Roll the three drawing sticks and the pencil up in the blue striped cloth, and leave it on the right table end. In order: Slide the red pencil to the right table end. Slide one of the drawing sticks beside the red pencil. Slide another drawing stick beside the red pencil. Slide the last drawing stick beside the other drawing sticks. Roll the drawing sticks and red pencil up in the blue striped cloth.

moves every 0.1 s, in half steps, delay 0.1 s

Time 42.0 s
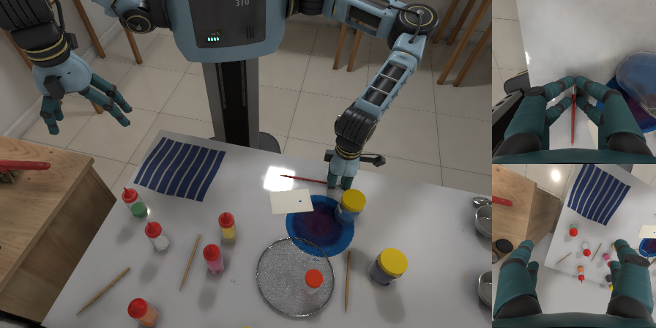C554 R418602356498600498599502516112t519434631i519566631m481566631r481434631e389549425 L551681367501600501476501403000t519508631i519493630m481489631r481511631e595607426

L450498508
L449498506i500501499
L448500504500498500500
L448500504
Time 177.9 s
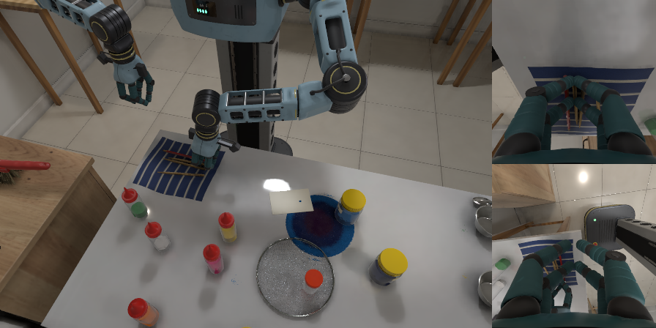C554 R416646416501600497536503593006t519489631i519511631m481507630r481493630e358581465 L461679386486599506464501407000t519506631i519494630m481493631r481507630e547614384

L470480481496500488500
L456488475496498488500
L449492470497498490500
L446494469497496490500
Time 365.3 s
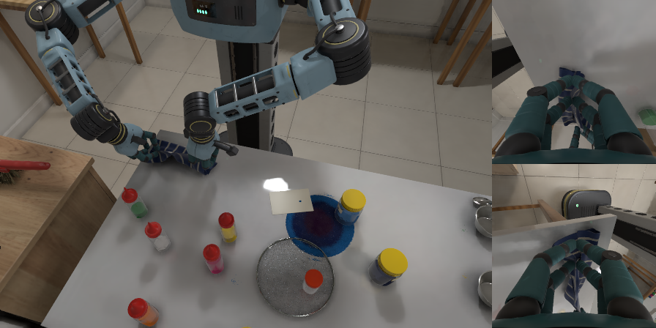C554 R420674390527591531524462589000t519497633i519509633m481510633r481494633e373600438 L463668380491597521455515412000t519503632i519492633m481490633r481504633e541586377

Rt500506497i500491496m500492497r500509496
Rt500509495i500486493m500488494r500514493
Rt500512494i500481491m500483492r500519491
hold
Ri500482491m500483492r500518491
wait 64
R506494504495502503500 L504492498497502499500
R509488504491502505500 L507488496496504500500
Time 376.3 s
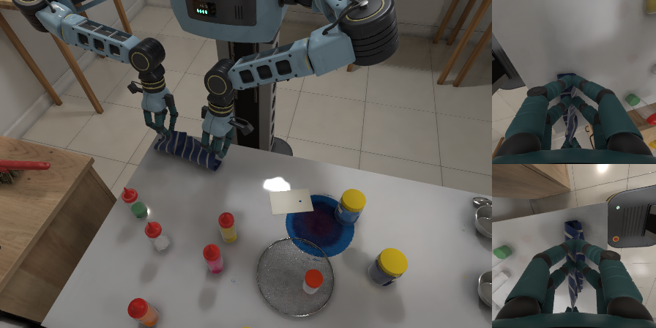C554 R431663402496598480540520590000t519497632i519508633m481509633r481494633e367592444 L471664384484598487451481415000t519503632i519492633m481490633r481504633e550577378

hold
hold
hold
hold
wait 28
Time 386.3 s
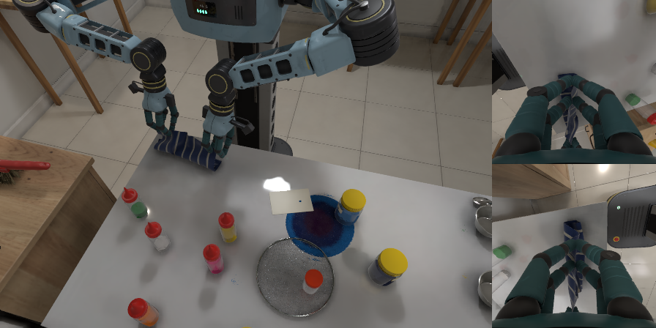C554 R431663403495598479540521589000t519497632i519508633m481509633r481494633e367592444 L471665385483597486451479415000t519503632i519492633m481490633r481504633e551578379

R515512526494500505500 L515514526488500504500
R515516526494500505500 L515514528487500505500
R517518525495502507500 L516518528487500505500
R515520524495502507500 L515520526487498502500
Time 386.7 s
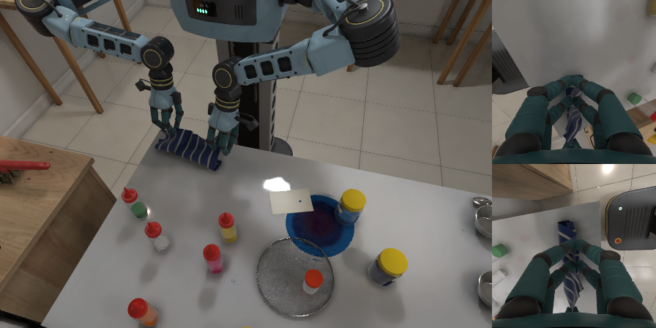C554 R433665407492597476539526589000t519497632i519508633m481509633r481494633e369594442 L474667388481596479452472417000t519503632i519492633m481491633r481504633e551578378

R514522522496502509500 L515522526487498502500
R514522522496502509500 L515524524487498502500
R513524520496502509500 L515526524487498502500
R514524518497502508500 L513528520489498501500e485524497
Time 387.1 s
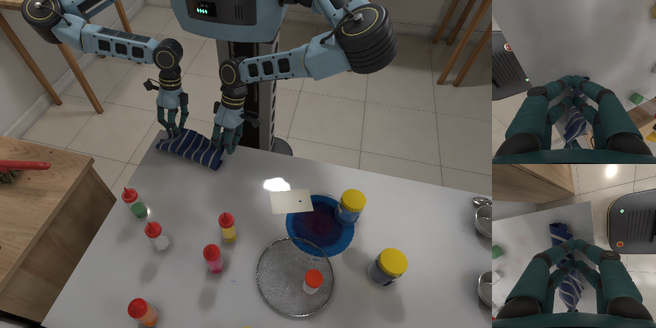C554 R436669411487595474539530587000t519497632i519508633m481509633r481494633e372597439 L476671392480594472453466419000t519503632i519492633m481491633r481504633e550582378

R512528514497502508500 L509528518488498499500
R508528512499502507500 L507528514490498498500
R506526508 L506526512492498497500
R504520507500500504500 L505522511495498498500
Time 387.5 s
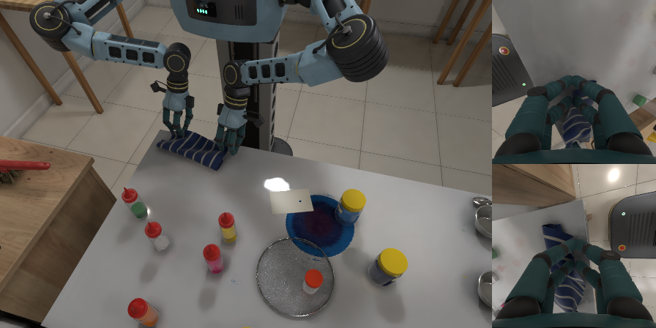C554 R437674412482594473538532587000t519497632i519508633m481509633r481494633e376601435 L478676394480592466454461420000t519503632i519492633m481491633r481504633e547586377

R503512505
hold
hold
hold
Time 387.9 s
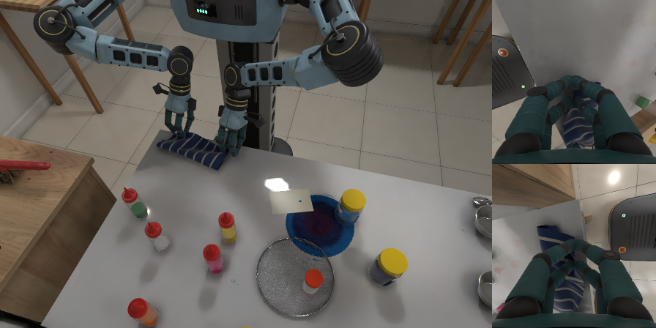C554 R438676413481594473538533587000t519497632i519508633m481509633r481494633e377603434 L478678395481591464454459421000t519503632i519492633m481491633r481504633e545589377

hold
hold
hold
hold
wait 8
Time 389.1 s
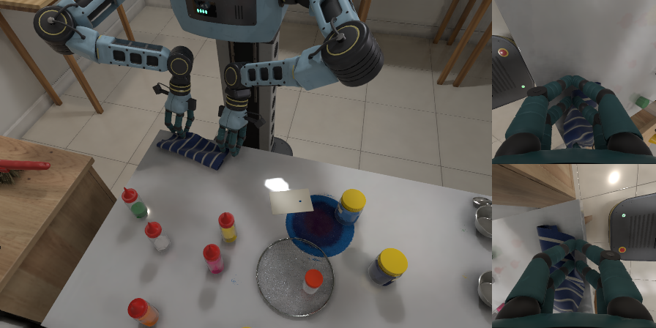C554 R438676413481594473538533587000t519497632i519508633m481509633r481494633e377603434 L478678395481591464454460421000t519503632i519492633m481491633r481504633e545589377

hold
hold
hold
hold
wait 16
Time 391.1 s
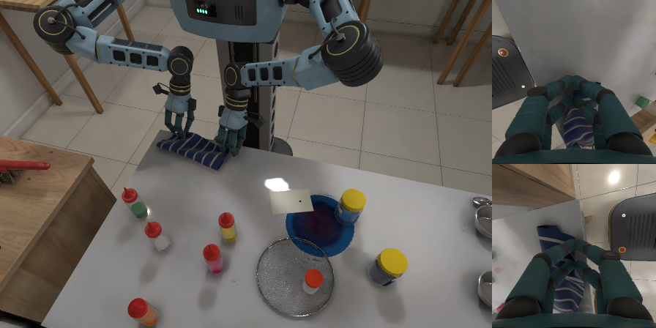C554 R438676413481594473538533587000t519497632i519508633m481509633r481494633e377603434 L478678395481591464454460421000t519503632i519492633m481491633r481504633e545589377

hold
hold
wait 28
R500494504t500509495i500484492m500485493r500516492 L501494502t500491495i500515492m500516492r500485492
R500490504t500495499i500499497m500499497r500501497 L502490504t500505499i500501497m500502497r500500497
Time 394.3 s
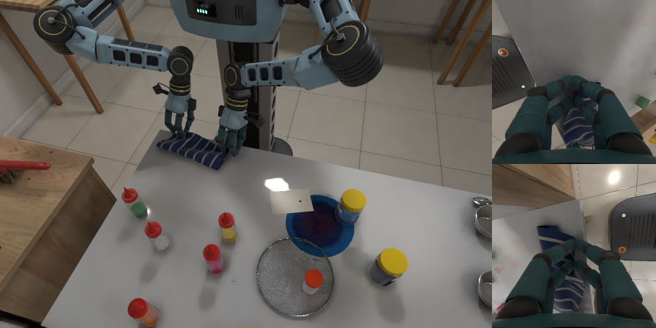C554 R438676413481594473538533587000t519497632i519508633m481509633r481494633e377603434 L478678395481591464454460421000t519503632i519492633m481491633r481504633e545589377

R502486504t500478500i500518499m500518499r500480499 L503484505t500521500i500482499m500483499r500521499
R502486504t500469499i500528498m500526498r500471498 L502482504t500531499i500474499m500474498r500529499
R501488497504500498500m500526499r500471498 L496486500504500498500i500474500m500474499r500530499
R497492490506500495500t500485499m500516499r500482499 L486492498509502495500t500516499m500484499r500519499
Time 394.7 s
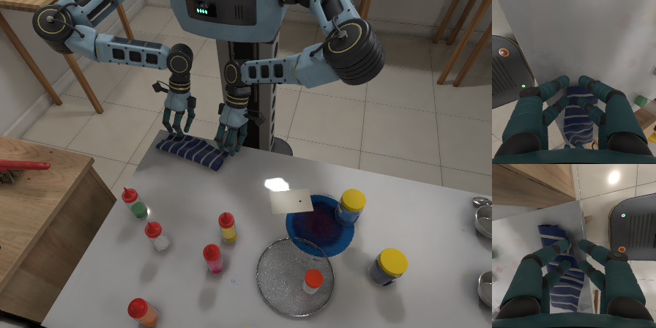C554 R438674413481594473538533587024t519479632i519519632m481521632r481482632e377602434 L478676395481591464454459421023t519520632i519481632m481480632r481518632e546587377

R492494480510498488500 L472494494519504493500i500492499r500509499
R489494474514496484500i500503500m500502500e473474523 L462494488526504489500e477476498
R486492469516496483500t500499500r500499500 L457492486530504489500e472474498
R487492466517496480500 L455490487530504489500
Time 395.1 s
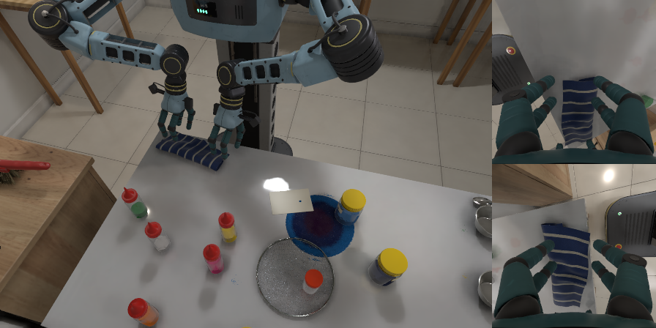C554 R436673410487597479538525589055t519465631i519535631m481536631r481464631e373599437 L474675394486596474451471418055t519536631i519464631m481464631r481536631e543584377

R489494465518496482500 L457490486530504489500
R490500467519496481500 L459494485530504489500
R490504471520498483500 L461502486529502487500
R492506475520498486500 L464508487529502487500
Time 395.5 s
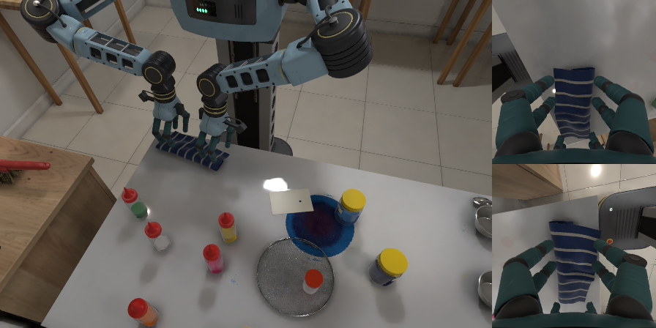C554 R435673405497599488538512592056t519464631i519536631m481536631r481464631e371597440 L468674393492599490448487416056t519536631i519464631m481464631r481537631e539583377

R492506480517498489500 L470510490525500487500
R494506485513498491500 L478508493520500490500
R498504492 L487506497
hold
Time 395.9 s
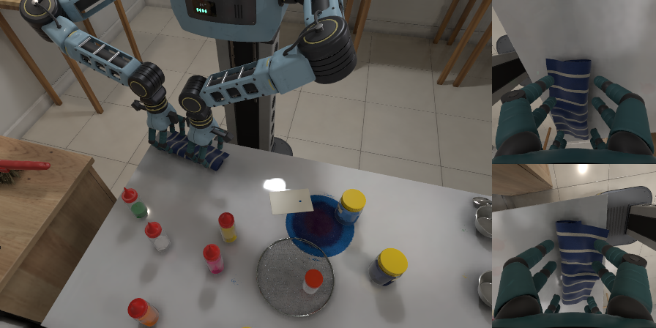C554 R433674401504600499538500593056t519464631i519536631m481536631r481464631e371597440 L463675391500600505447504415056t519536631i519464631m481464631r481537631e533586377

R502500499502500499500
hold
hold
hold
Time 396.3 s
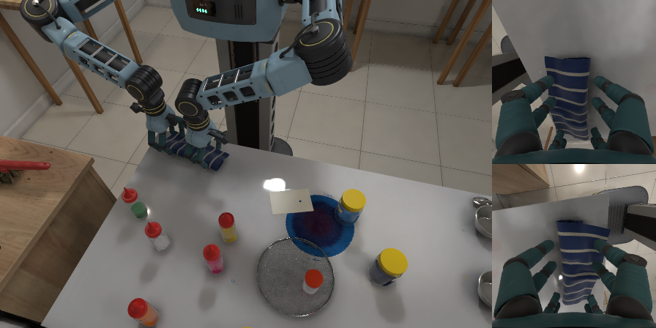C554 R433675401506600501537497593056t519464631i519536631m481536631r481464631e371597440 L462676391501600507447506415056t519536631i519464631m481464631r481537631e532587377

R501504502 L503504501
R501508502 L502508499
R500516500501500502500 L502516499499500498500
R500520500 L499522498
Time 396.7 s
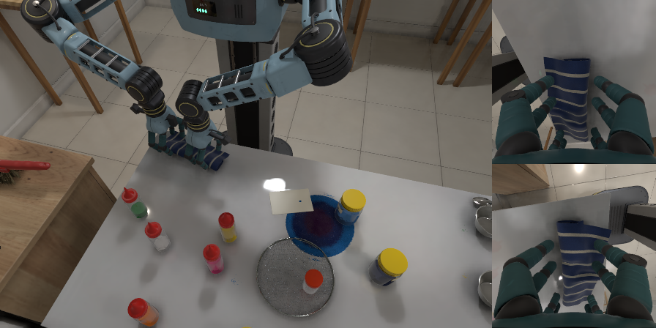C554 R433676401506600501537497593056t519464631i519536631m481536631r481464631e371598440 L462677391501600507447506415056t519536631i519464631m481464631r481537631e532587377

R501520502500500504500 L499522498
R501518502 L500518500499500498500
hold
hold
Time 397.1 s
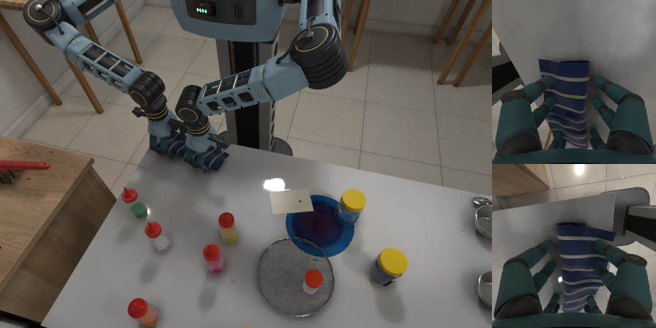C554 R433679400504600501537498593056t519464631i519536631m481536631r481464631e372599439 L462680390502600507447507415056t519536631i519464631m481464631r481537631e530589377

hold
hold
R502500504t500512500i500488500m500488500r500512500 L501502502498500501500t500488500i500512500m500512500r500488500
R502500504496500502500 L501502502496500502500
Rt500512500i500488500m500488500r500512500 L502502504495500503500t500488500i500512500m500512500r500488500
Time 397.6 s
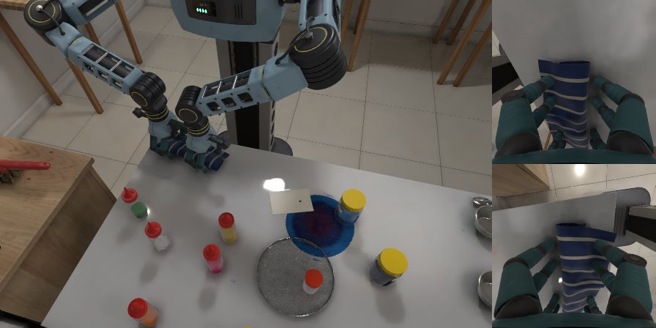C554 R433680400504600501537498593052t519466631i519534631m481535631r481465631e372599439 L462681390502600506447506415053t519534631i519465631m481465631r481535631e530589378

R501502502496500505500t500502499i500498499m500498499r500502499 L504502503i500505500m500506500r500494500
Rt500505498i500493498m500493498r500508498 L504500503496500500500t500495500i500505500m500506500r500494500
Rt500508498i500488497m500488497r500512497 Lt500497499i500503499m500504499r500496499
Rt500509498i500486497m500487497r500514497 Lt500494498i500509498m500509498r500491498
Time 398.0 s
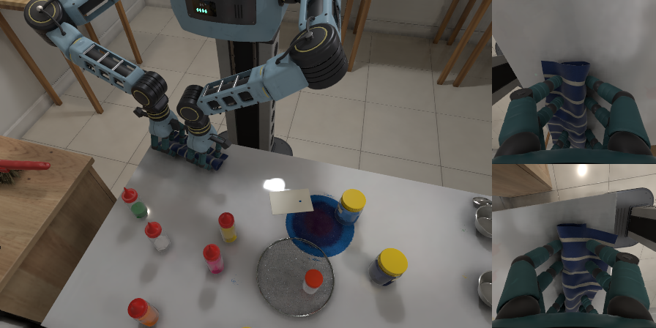C554 R433680401502600499537500593032t519476630i519525631m481525631r481475631e372600439 L462681390501600504447504415030t519522631i519476631m481477631r481524631e530589377

Lt500491497i500513496m500513496r500487496
Rt500504500i500495499m500494499 Lm500511497
Ri500497500 Lt500496499i500507498m500506498r500493498
Rt500503500m500496500r500503500 Lt500499501i500502500m500501500r500498500
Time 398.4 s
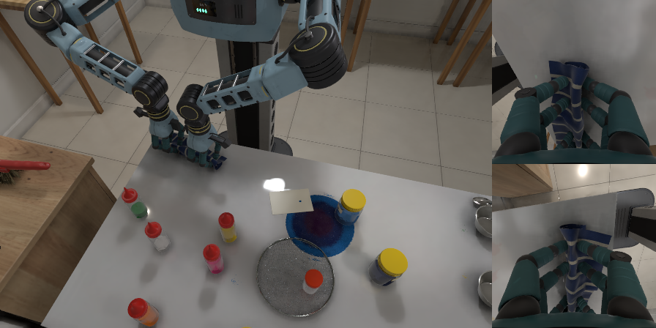C554 R433680401502600499537501593011t519485629i519512628m481514628r481488628e372600439 L462681391501600503447503415012t519514629i519486629m481488629r481514629e530589378

Ri500500501m500499501r500501501 Lt500501501i500499501m500498501r500501501
Rt500500501i500501501m500500501r500499501 Li500498502m500497502
R501500502i500502501m500501501r500498501 Lt500501501i500498502r500502501
Ri500502501m500501501r500498501 Lt500501501i500498501m500497501r500502501
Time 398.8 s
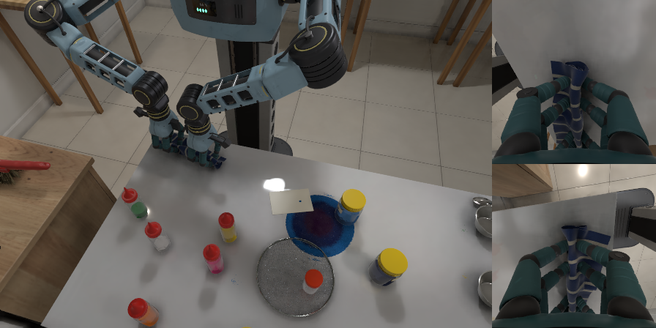C554 R433680401502600499537501593008t519487629i519511629m481513629r481488629e372599439 L462681391501600503447503415010t519513629i519487629m481488629r481514629e530589378

Ri500502501m500501501 Lt500501501m500498501
Rt500499501i500502501m500501501r500498501
Ri500502501m500501501 Li500499501r500501501
hold
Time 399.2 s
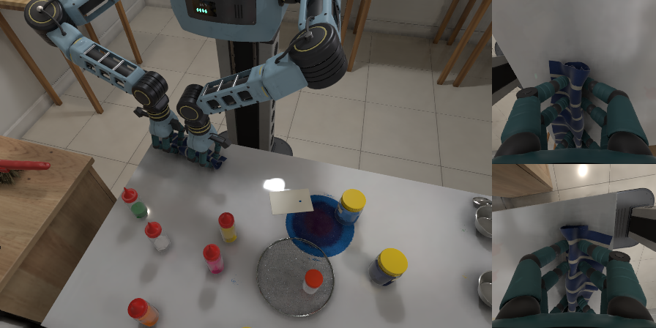C554 R433680401502600499537501593011t519486630i519513630m481514630r481486630e372600439 L462681391501600503447503415014t519514631i519485630m481485630r481515630e530589378

hold
Rt500501500
hold
hold
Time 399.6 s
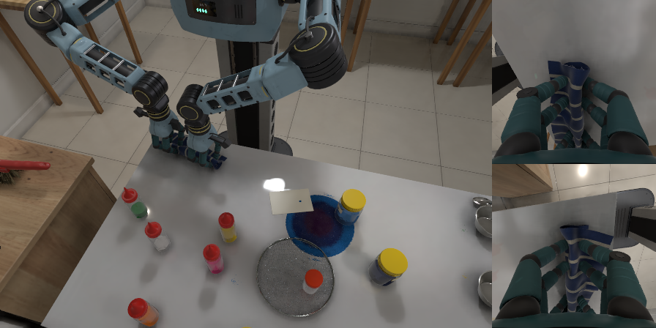C554 R433680401502600499537501593013t519486631i519514630m481515631r481485630e372600439 L462681391501600503447503415015t519515631i519484631m481485631r481516631e530589378

Rr500501500
Rt500504499i500495499m500494498r500506499 Lt500496499i500506498m500505498r500495498
Rt500507498i500490497m500490497r500510497 Lt500494498i500510496m500510497r500490497
Rr500510497 Lt500494498i500510496
